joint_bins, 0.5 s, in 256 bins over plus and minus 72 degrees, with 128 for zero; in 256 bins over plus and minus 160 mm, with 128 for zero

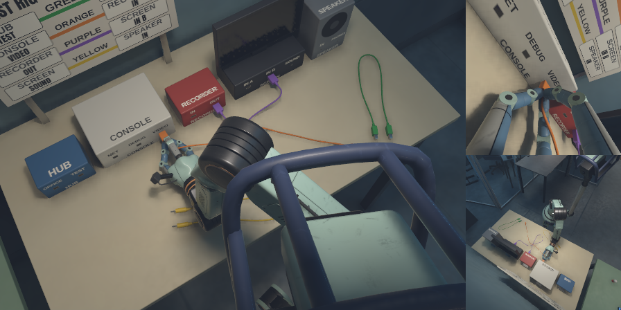R joints -21 42 125 31 -78 55, 554 100 39, 97 -17 -19, -5 -87 49, 2, tips 0 -9 145, 7 4 144, -8 5 144. Torso joints 230. Base. Camera 11 304 1113, 34 -26 -90, -65 -76 -2

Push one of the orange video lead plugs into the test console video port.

125 126 133 130 126 129 47 128 109 135 148 140 138 107 140 138 128 128 128 128
